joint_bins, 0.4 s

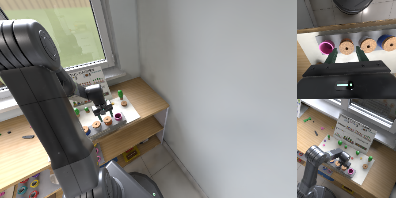R joints 32 35 102 0 43 -10, 377 -275 97, 0 0 -100, 38 93 0, 60. Torso joints 405. Base. Camera -120 -68 702, 43 -59 -69, -81 -59 0

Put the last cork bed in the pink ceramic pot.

145 140 97 128 147 109 152 128 128 128 128
